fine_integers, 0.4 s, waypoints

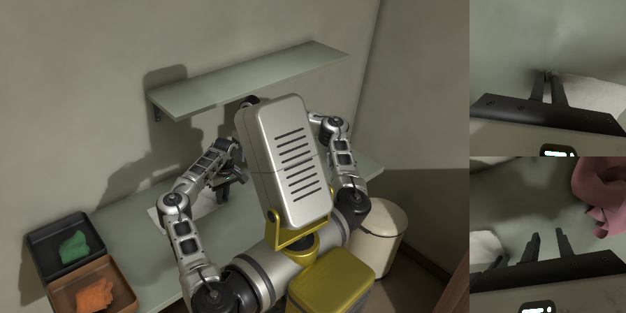R 530 -296 67, 0 5 -100, -5 -100 -5, 32. L 455 -119 13, 0 6 -100, 5 100 6, 15. Base. Camera -303 468 917, 61 -52 -60, -65 -76 0
53050,-29567,6686,-30877,783,-9,3230,45489,-11862,1331,776,31383,877,1466,0,0,0

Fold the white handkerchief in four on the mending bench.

53082,-29567,6663,-30877,783,1,3230,45538,-11324,953,759,31365,1016,568,0,0,0
